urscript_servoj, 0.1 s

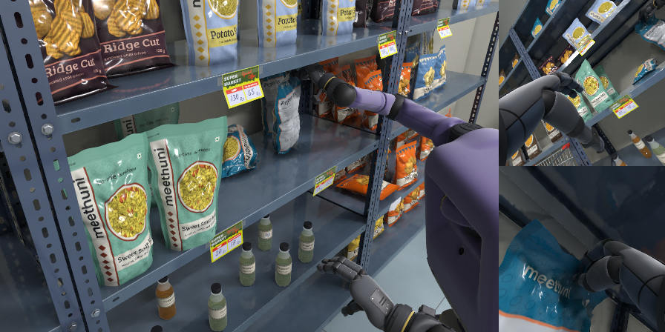R joints 103 74 -70 114 -11 -79 75, 591 -516 1218, 69 -68 -26, 18 -19 96, 0, tips 18 36 105, 26 46 109, 7 46 109. L joints 52 71 -48 121 -57 -5 132, 565 217 974, 63 -56 -53, -42 33 -85, 83, tips 17 11 104, 26 -92 107, 7 -92 107. Torso joints 218. Camera 732 795 1547, 0 -89 -46, -100 0 -1
servoj([1.7919, 1.2963, -1.2300, 1.9873, -0.1964, -1.3869, 1.3074]) # right
rq_move(255) # right
set_thumb([0.018, 0.036, 0.105]) # right
set_index([0.026, 0.046, 0.109]) # right
set_middle([0.007, 0.046, 0.109]) # right
servoj([0.9032, 1.2368, -0.8398, 2.1132, -1.0001, -0.0854, 2.3084]) # left
rq_move(0) # left
set_thumb([0.017, 0.011, 0.104]) # left
set_index([0.026, -0.092, 0.107]) # left
set_middle([0.007, -0.092, 0.107]) # left
set_torso([0.218])

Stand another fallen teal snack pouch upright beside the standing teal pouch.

servoj([1.7811, 1.3423, -1.2183, 1.9792, -0.1881, -1.3358, 1.3225]) # right
set_thumb([0.021, 0.062, 0.092]) # right
set_index([0.026, 0.023, 0.094]) # right
set_middle([0.007, 0.032, 0.101]) # right
servoj([0.9014, 1.2368, -0.8379, 2.1133, -1.0010, -0.0853, 2.3089]) # left
